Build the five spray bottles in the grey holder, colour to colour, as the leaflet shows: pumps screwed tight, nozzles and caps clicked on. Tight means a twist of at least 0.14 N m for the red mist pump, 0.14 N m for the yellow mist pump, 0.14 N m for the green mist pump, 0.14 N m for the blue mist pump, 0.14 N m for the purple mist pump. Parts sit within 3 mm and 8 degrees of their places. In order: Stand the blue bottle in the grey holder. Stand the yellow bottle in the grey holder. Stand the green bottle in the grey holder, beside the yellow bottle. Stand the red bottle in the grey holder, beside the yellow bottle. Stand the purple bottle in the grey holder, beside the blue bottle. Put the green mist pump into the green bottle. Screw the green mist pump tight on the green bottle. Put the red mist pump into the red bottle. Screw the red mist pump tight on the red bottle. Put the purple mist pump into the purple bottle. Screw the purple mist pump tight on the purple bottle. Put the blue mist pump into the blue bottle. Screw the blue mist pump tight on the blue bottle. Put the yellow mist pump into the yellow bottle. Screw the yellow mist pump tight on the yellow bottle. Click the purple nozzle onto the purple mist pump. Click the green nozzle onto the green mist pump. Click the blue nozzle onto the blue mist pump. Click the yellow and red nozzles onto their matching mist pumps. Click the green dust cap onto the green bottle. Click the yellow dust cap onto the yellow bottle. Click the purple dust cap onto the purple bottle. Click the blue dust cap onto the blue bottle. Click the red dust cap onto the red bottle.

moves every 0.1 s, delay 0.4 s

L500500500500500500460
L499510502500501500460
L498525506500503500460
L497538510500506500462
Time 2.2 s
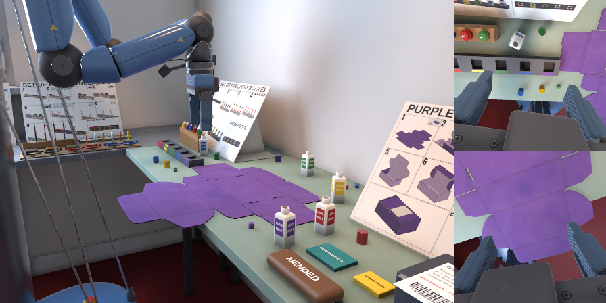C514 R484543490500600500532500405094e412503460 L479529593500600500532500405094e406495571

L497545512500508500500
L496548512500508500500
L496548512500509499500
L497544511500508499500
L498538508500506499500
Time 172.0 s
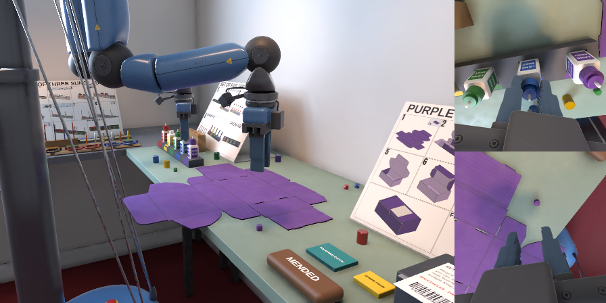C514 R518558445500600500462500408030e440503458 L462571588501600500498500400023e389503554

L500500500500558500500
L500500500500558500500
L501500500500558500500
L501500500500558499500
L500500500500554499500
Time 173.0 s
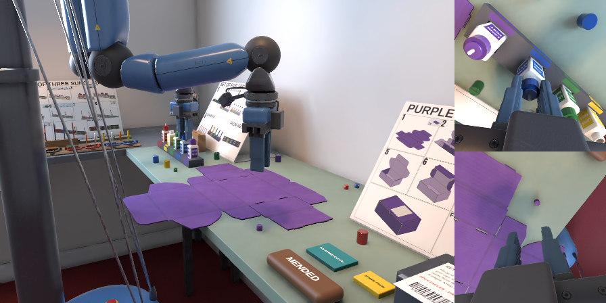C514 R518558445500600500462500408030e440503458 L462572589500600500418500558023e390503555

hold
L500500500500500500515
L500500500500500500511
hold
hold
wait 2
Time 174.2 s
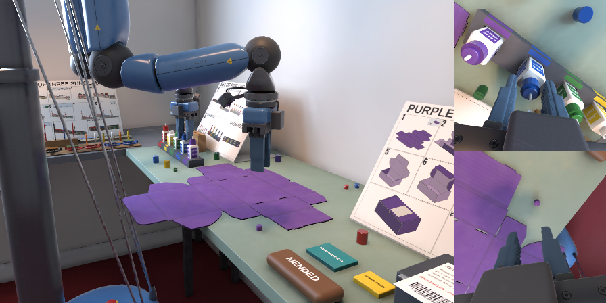C514 R518558445500600500462500408030e440503458 L462571589500600500421500561034e390503555

L500499500500442500500
L500499500500442500500
L500500500499442500500
L500500500499442500500
L500500500500441501500
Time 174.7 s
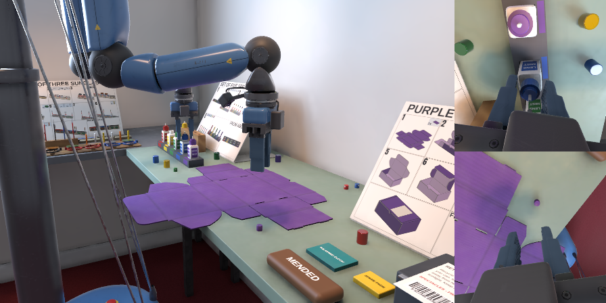C514 R518558445500600500462500408030e440503458 L462572588500600500404500473034e390503555

L500500500500442501500
L500500500500442500500
L500500500500442500500
L500500500500442500500
L500499500500441500500
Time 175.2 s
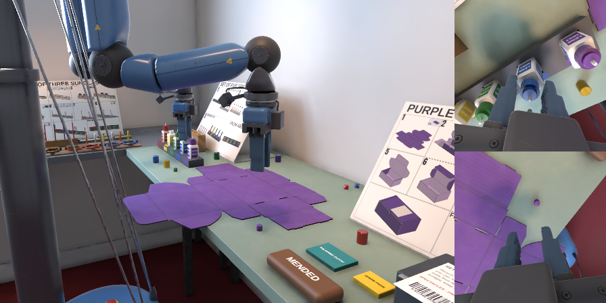C514 R518558445500600500462500408030e440503458 L462571588500600500483500401034e390503555

L499499500500442500500
L499500500500442500500
L500500500500442500500
L500500500500442500500
L500500499500441500500
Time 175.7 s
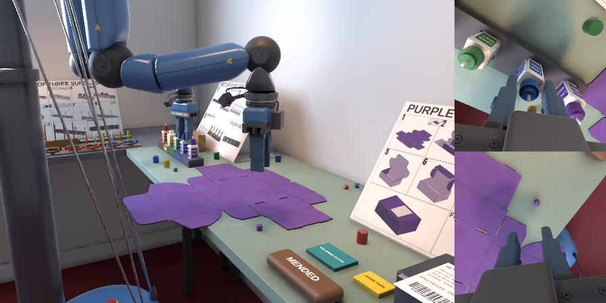C514 R518558445500600500462500408030e440503458 L462571588500600500582500442034e390503555

L500500500500441500500
L500500500500442500500
L500500500500455499466
L500499500500479499500
L500499500500495500500
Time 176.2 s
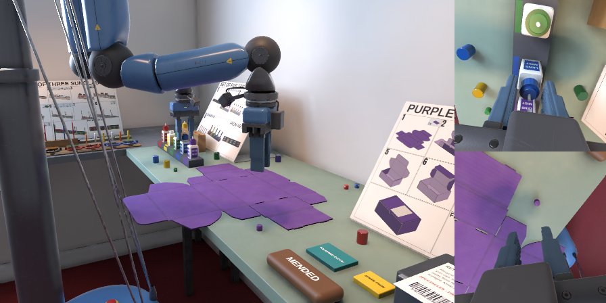C514 R518558445500600500462500408030e440503458 L462572588500600500587500548034e390503555

hold
hold
hold
L500500500500514500500
L500500500500538500500
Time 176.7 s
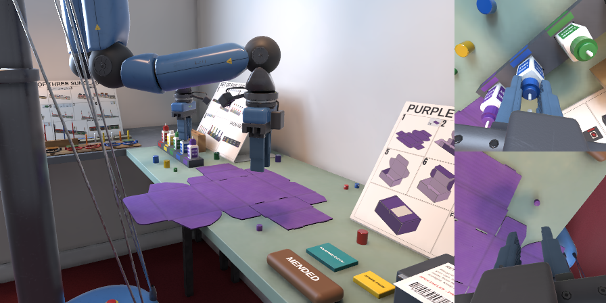C514 R518558445500600500462500408030e440503458 L462571588500600500541500591023e390503555

L500500500500553500500
L500500500500557500500
L500500500500558500500
L500500500500558500500
L500500500500558500500
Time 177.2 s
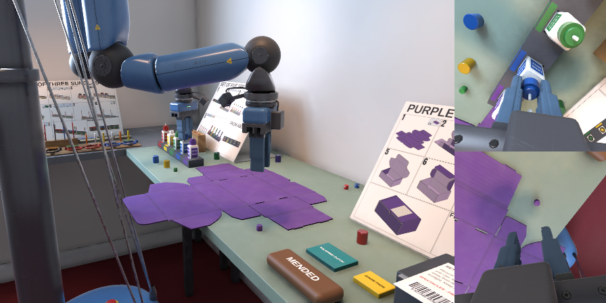C514 R518558445500600500462500408030e440503458 L462571588500600500573500569023e390503555

L500500500500559499500
L500500500500559499500
L500500500500558499500
L501500500500558500500
L501500500500558500500
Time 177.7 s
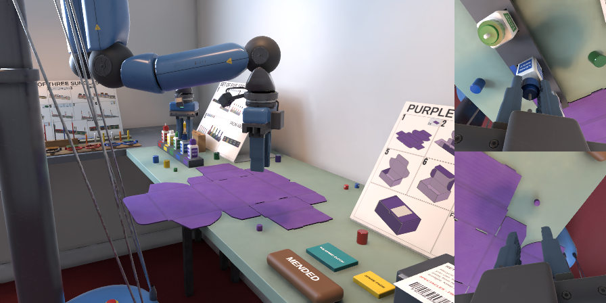C514 R518558445500600500462500408030e440503458 L462572588500600500594500465023e390503555

L501500500500558499500
L501500500500558499500
L501500500500558499500
L500500499500559499500
L500500499500559499500
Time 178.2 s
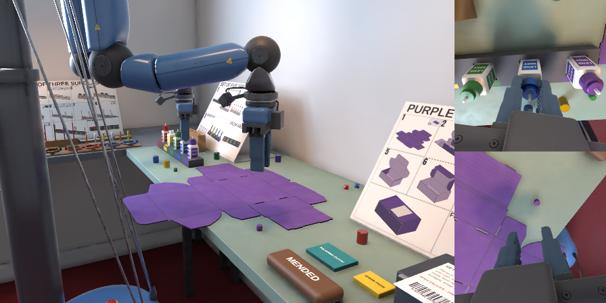C514 R518558445500600500462500408030e440503458 L462572588499600500509500400023e390503555

L500500499500558500500
L500500500500558500500
L500500500499558500500
L500500499499559500500
L500500499500558499500
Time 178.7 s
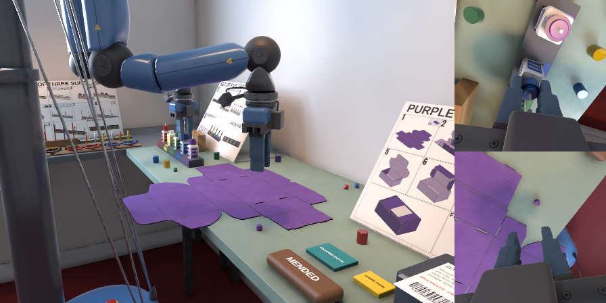C514 R518558445500600500462500408030e440503458 L462572588500600500414500449023e390503555

L500500499500545499500
L500500500499521500500
L500500500499505500500
hold
hold
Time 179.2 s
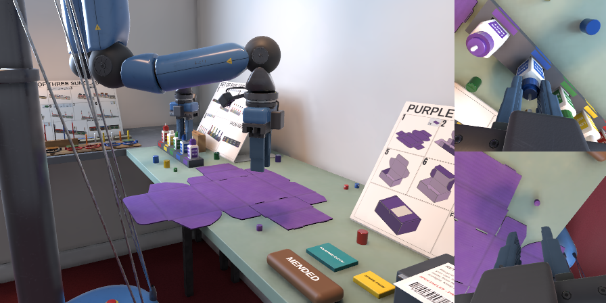C514 R518558445500600500462500408030e440503458 L462572588500600500415500553023e390503555

L500500499500500500514
L500500499500500500511
hold
hold
hold
hold
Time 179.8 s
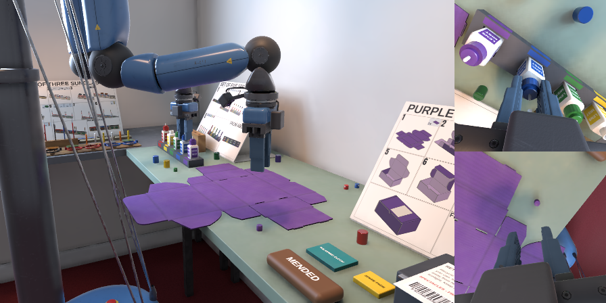C514 R518558445500600500462500408030e440503458 L462572588500600500421500561023e390503555

L500499500500486500500
L500499500500462500500
L500500500500447500500
L500500500500443500500
L500500500500442500500
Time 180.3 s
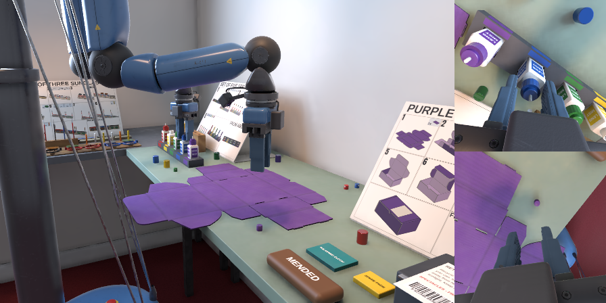C514 R518558445500600500462500408030e440503458 L462572588500600500421500561034e390503555

L500500500500442500500
L500500500500442500500
L500499500500442500500
L500499500500441500500
L500500500499441500500
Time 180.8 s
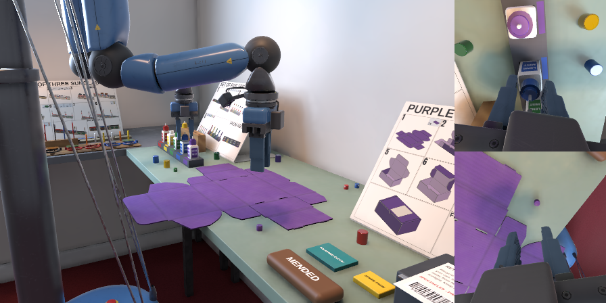C514 R518558445500600500462500408030e440503458 L462572588500600500404500473034e390503555

L500500500499442500500
L500500500500442500500
L500500500500442500500
L499500500500442500500
L499500500500442500500
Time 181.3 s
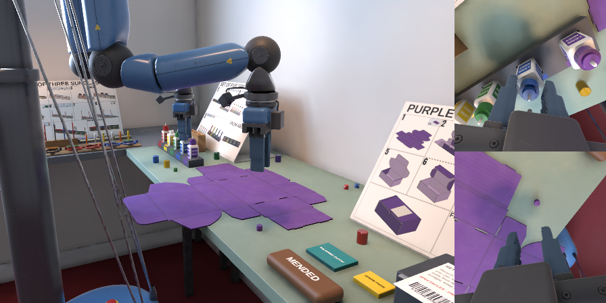C514 R518558445500600500462500408030e440503458 L462572588500600500483500401034e390503555

L500499500500442500500
L500499500499441500500
L500500500499442500500
L500500500500442500500
L500500500500442500500
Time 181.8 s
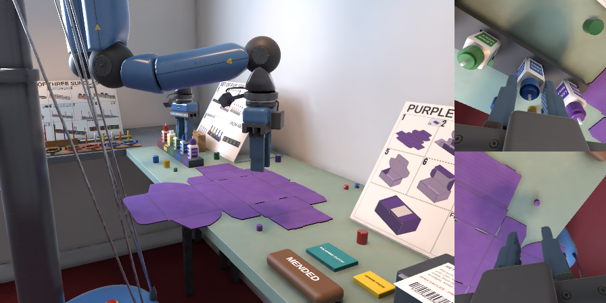C514 R518558445500600500462500408030e440503458 L462572588500600500581500442034e389503554

L500500500500442500500
L500500500500442500500
L500499500500455500466
L500500500500479500500
L500500500
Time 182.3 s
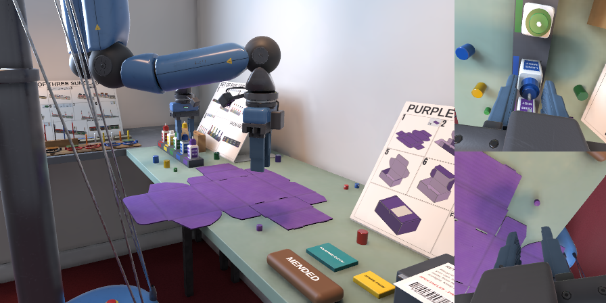C514 R518558445500600500462500408030e440503458 L462572588500600500588500548034e390503555

hold
L500499500500500500500
hold
L500500500500513500500
L500500500500537500500
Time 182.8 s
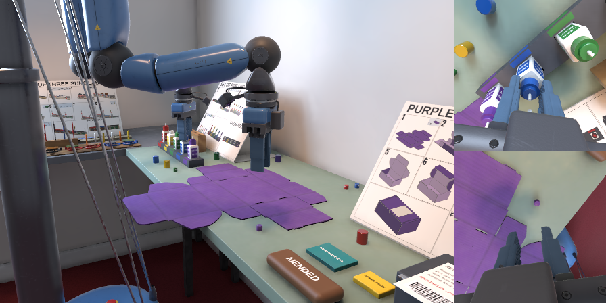C514 R518558445500600500462500408030e440503458 L462572588500600500542500591024e390503555

L500500500500554500500
L500500500500558500500
L500500500500558500500
L500500500500558500500
L500500500500558500500
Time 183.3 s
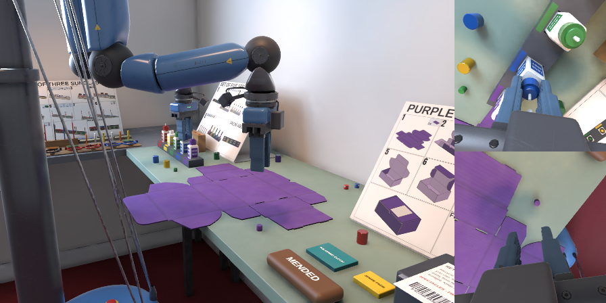C514 R518558445500600500462500408030e440503458 L462572588500600500572500569023e390503555

L500500500500558500500
L500500500500558499500
L500500500500559499500
L501500500500559500500
L501500500500558500500
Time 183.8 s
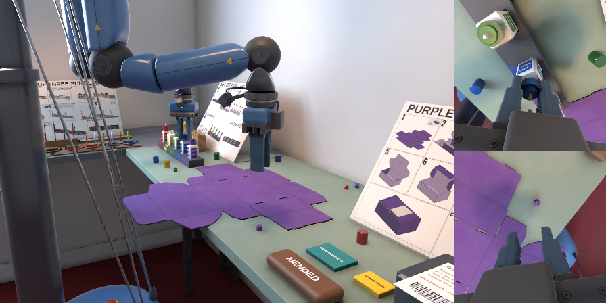C514 R518558445500600500462500408030e440503458 L462572588500600500594500465023e390503555

L501500500500558499500
L501500500500558499500
L500499500500558499500
L500499500500558499500
L500500499500559500500
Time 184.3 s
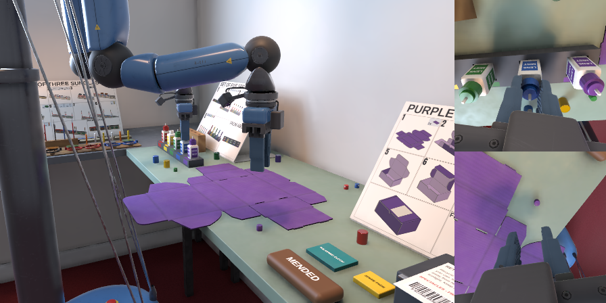C514 R518558445500600500462500408030e440503458 L462572588500600500509500400023e390503555

L501500499500559500500
L500500499500559500500
L500500499499558499500
L500500499499558499500
L500500500500558500500
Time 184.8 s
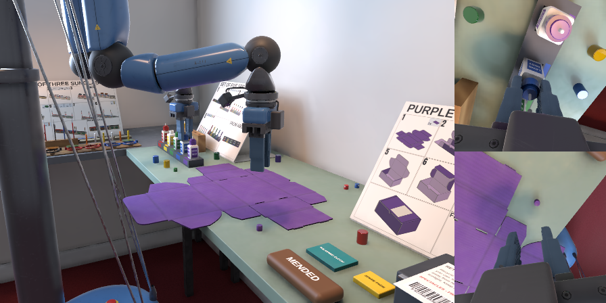C514 R518558445500600500462500408030e440503458 L462572588500600500414500449023e390503555

L500500500500545500500
L500500499499521500500
hold
hold
L500499499500500500515
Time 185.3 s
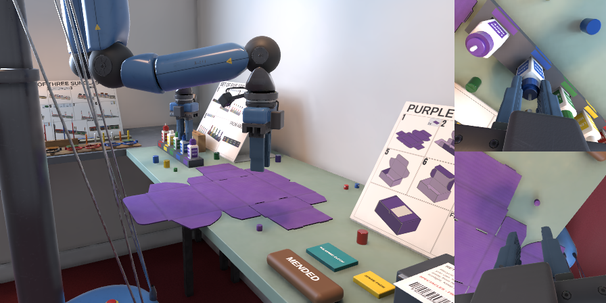C514 R518558445500600500462500408030e440503458 L462572588500600500415500553023e390503555

L500499499500500500511
hold
L500500500
L500500500499496500500
L500500500500475500500
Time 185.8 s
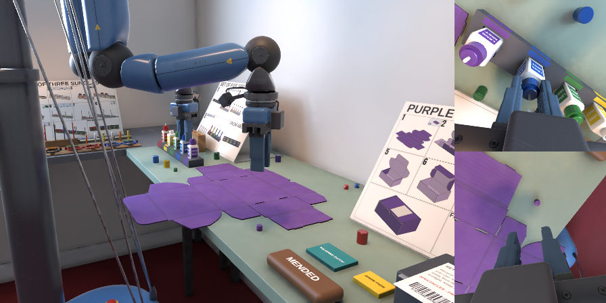C514 R518558445500600500462500408030e440503458 L462572588500600500421499561023e390503555

L500500501500453500500
L500500500500444500500
L500499500500442500500
L500499500500442500500
L500500500500441500500
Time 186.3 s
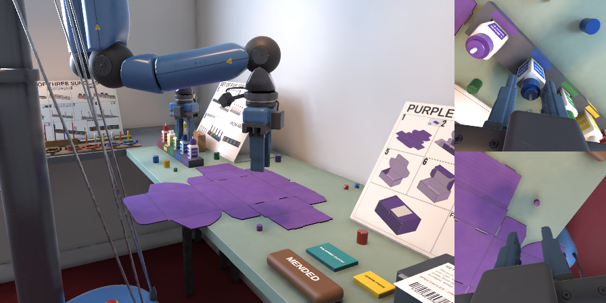C514 R518558445500600500462500408030e440503458 L462572588500600500408500538034e390503555

L500500500500441500500
L499500500500442500500
L499500500500442500500
L500500500500442500500
L500500500500442500500
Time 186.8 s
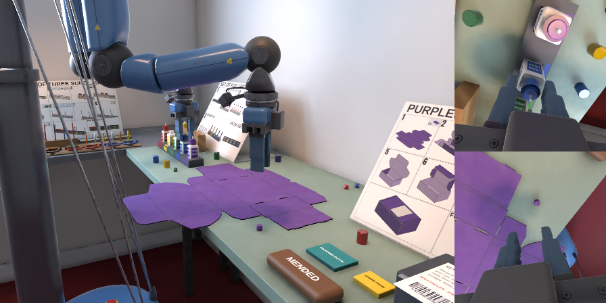C514 R518558445500600500462500408030e440503458 L462572588500600500425500433034e390503555

L500500500499442500500
L500500500499442500500
L500499500500442500500
L500499500500442500500
L500500500500442500500
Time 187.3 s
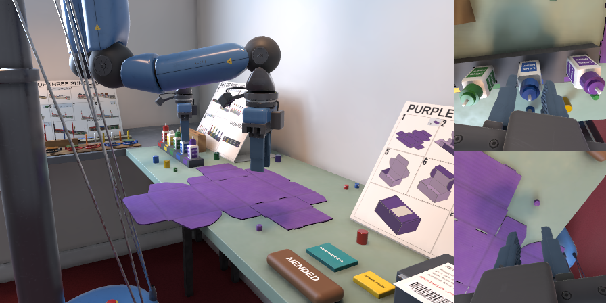C514 R518558445500600500462500408030e440503458 L462572588500600500527500404034e390503555

L500500500500442500500
L500500499500446500466
L500500500500466500500
hold
L500499500
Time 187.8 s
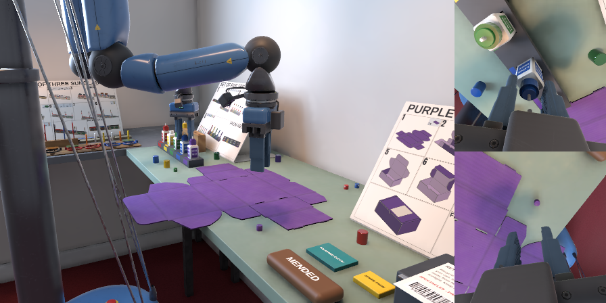C514 R518558445500600500462500408030e440503458 L462572588500600500598500483034e390503555

hold
hold
L500500500500504500500
L500500500500525500500
L500500500500547500500
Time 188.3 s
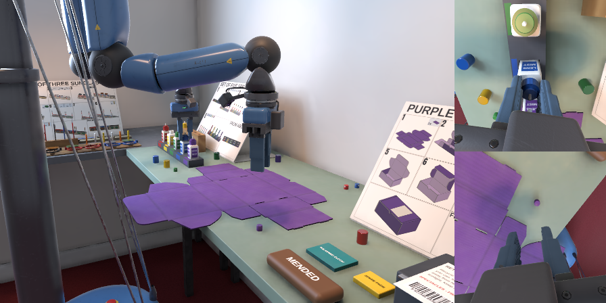C514 R518558445500600500462500408030e440503458 L462572588500600500597500523023e390503555

L500500500500556500500
L500500500500558500500
L500500500500558500500
L500500500500558500500
L500500500500558500500
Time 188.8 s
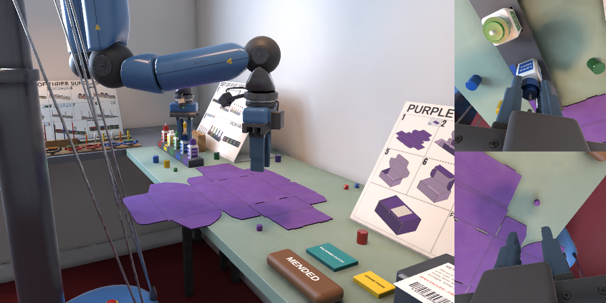C514 R518558445500600500462500408030e440503458 L462572588500600500597500475023e390503555

L500500500500558500500
L500500500500558500500
L500500500500559500500
L500499500500559499500
L500499500500558499500
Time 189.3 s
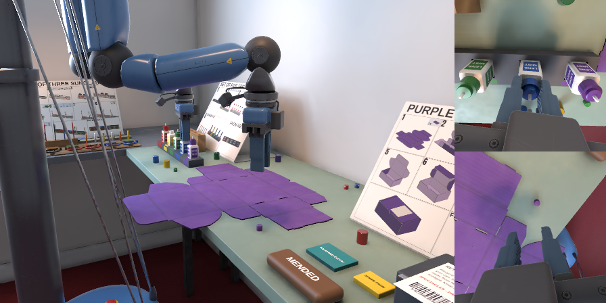C514 R518558445500600500462500408030e440503458 L462572588500600500520500402023e390503555

L501500500500558499500
L501500500500558500500
L501500500500556499500
L500500500500554499500
L500499499500547499500
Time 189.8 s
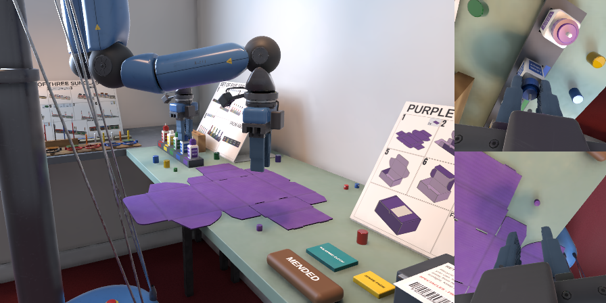C514 R518558445500600500462500408030e440503458 L461572588500600499420499440023e390503555

L501499499500539499500
L501499500500529499500
L500499500500521500500
L500500500500514500500
L500500500500509500500
